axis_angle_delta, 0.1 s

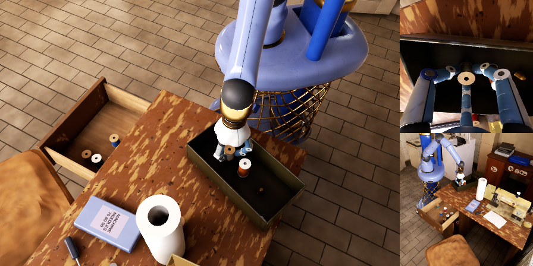R 311 391 185, -1 0 -100, 0 100 0, 27, tips 0 -21 146, 19 11 146, -19 11 147. Camera 521 802 978, -16 -52 -84, -96 29 0

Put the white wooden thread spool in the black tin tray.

position: 0.0 0.0 -0.7; rotation: 0.87 -0.46 -0.16 0.1; gripper: 1.2; thumb: 0.0 0.4 -0.2; index: -0.5 -0.3 -0.2; middle: 0.5 -0.3 -0.2
